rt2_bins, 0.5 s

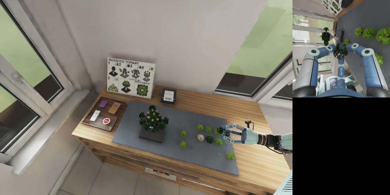R 474 -129 920, 17 95 -27, -36 -20 -91, 30, tips 0 -24 147, 19 11 146, -20 11 146. Base. Head 15 48. Camera 44 231 1573, 65 17 -74, 26 -97 0

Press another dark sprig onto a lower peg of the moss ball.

0 138 186 143 158 183 105 228 128 128 128 129 127 129 128 128 128 128 128 128 128 128
